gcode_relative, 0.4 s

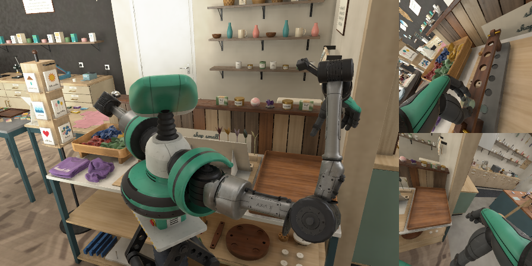R 361 -343 605, -1 26 -97, 100 0 -1, 96, tips 15 -12 123, 21 106 124, 4 106 125, -13 107 122, -28 104 102. L 181 716 150, -3 4 -100, -8 -100 -4, 18, tips 14 -29 124, 24 -62 125, 6 -61 125, -10 -43 56, -22 -42 51. Base. Camera -322 -779 924, 47 79 -40, 85 -53 -5

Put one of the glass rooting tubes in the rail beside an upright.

T2 G91 G1 X0.0 Y0.0 Z0.0 A0.0 B0.0 C0.0 S24.1
T2 M100 (thumb) -0.2 7.8 1.3
T2 M100 (index) -0.1 -6.7 0.8
T2 M100 (middle) -0.1 -6.0 0.8
